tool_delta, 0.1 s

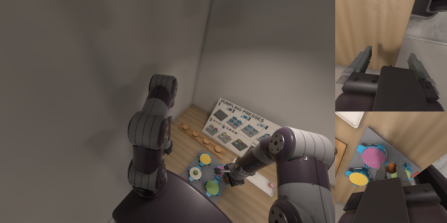R 323 782 186, 1 100 1, 12 1 -99, 27. L -20 782 330, 0 100 0, -67 0 -74, 94. Base. Camera 885, 0 76 65, 100 0 0

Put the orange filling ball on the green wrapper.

R444517498499499529498 L500500500500500500500 B500500500
